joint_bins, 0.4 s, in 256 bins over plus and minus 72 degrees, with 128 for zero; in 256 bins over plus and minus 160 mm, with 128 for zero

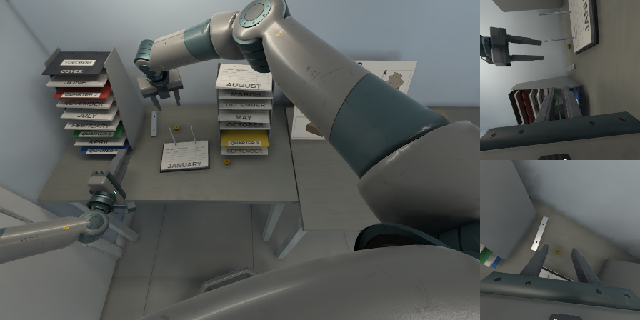R joints 91 -2 -120 54 -91 53 -121, 817 34 142, 37 2 -93, 6 -100 1, 61. L joints 59 48 -115 105 -54 -60 38, 663 220 96, 94 -30 -13, -13 3 -99, 22. Torso joints 743. Base. Camera 124 -20 716, 53 -18 -83, -31 -95 0

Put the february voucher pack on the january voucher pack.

128 128 128 128 128 128 128 121 132 137 129 114 106 137 154 31 128 128 128 128
